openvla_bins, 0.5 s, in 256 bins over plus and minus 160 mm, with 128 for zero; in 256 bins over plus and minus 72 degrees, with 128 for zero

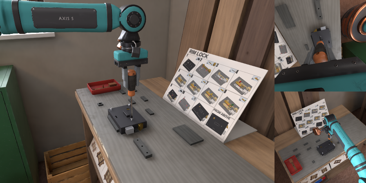R -22 -31 728, 0 92 40, -90 17 -40, 33. Camera 478, 0 -91 -41

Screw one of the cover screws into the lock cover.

127 127 130 128 197 159 54
